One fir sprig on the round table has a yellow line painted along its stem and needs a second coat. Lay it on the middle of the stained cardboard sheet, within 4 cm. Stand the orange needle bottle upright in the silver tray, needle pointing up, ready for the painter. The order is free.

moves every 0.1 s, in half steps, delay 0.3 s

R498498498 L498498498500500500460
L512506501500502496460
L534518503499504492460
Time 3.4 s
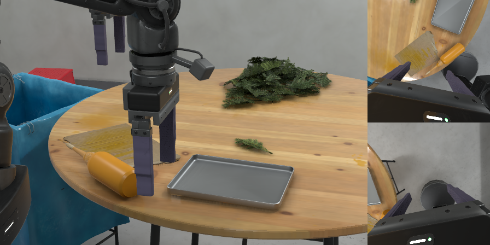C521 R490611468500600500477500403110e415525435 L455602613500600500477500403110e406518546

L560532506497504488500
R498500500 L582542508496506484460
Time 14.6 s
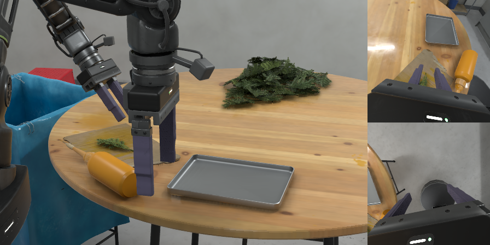C521 R490611468500600500477500403110e415525435 L462643623556577469451500413036e406537581

hold
L500500500
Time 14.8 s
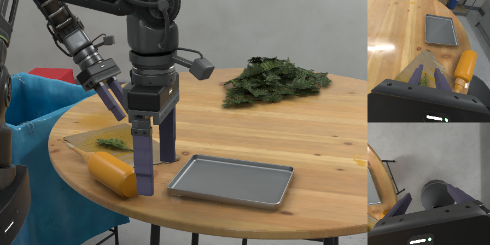C521 R490611468500600500477500403110e415525435 L462644623556577469451500413036e406537581

hold
hold
hold
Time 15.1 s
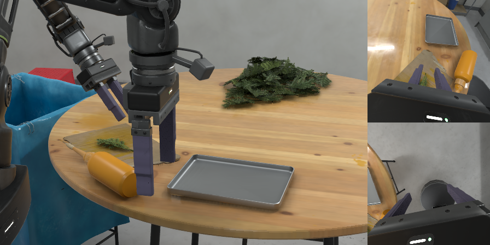C521 R490611468500600500477500403110e415525435 L462644623556577469451500413036e406537581

L494486475504506504540
L489476447507512511540
L486474418510516517540
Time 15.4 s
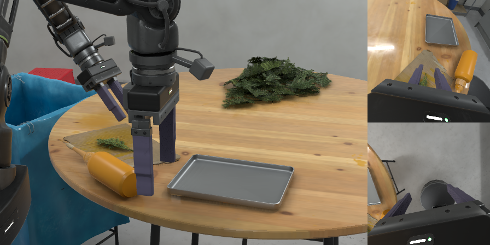C521 R490611468500600500477500403110e415525435 L462644623556577469451500413036e406538581

L483480400514520519540
L482488392516524522540
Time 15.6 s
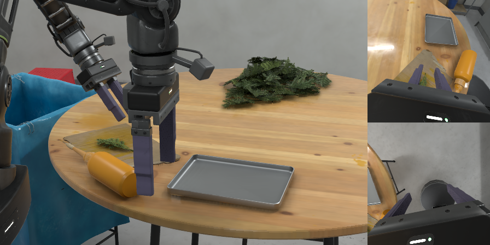C521 R490611468500600500477500403110e415525435 L461642620553579468449500414036e408533576

L480496392516524522540
L480504394518524522540
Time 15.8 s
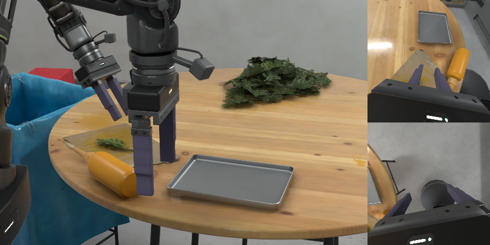C521 R490611468500600500477500403110e415525435 L460640610546584469443500418036e410527566

L481512402518524522540e509474408
L485520426514520517540
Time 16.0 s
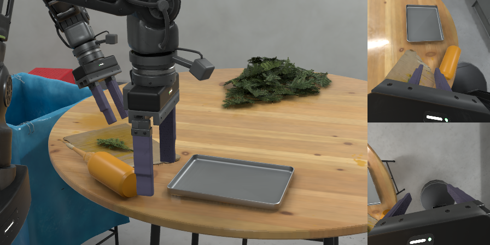C521 R490611468500600500477500403110e415525435 L458639598536589471436501423036e412522555

L488522453511514511540
L494512477506508505540
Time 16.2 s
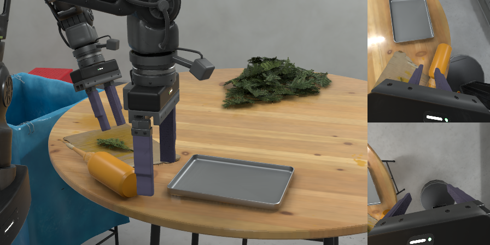C521 R490611468500600500477500403110e415525435 L456640587526593475430501429043e412519545

L497502492502502502533
L498498498500500500500
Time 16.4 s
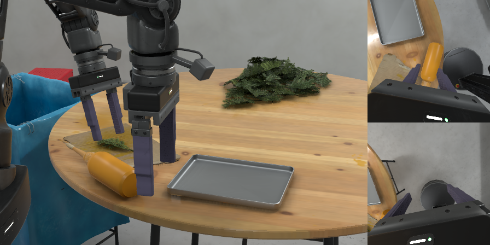C521 R490611468500600500477500403110e415525435 L455643580519596479425500434061e413518541

hold
hold
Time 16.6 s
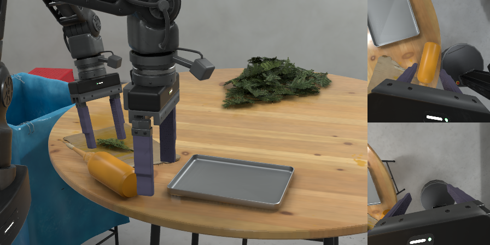C521 R490611468500600500477500403110e415525435 L454644578517596480424500435079e413518540

hold
L502518496494500495500
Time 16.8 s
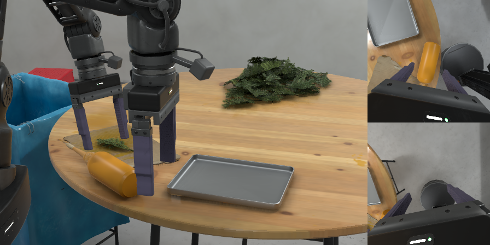C521 R490611468500600500477500403110e415525435 L454644578517596480424500435097e413518540

L507540491489502491500
L511558485485502487500
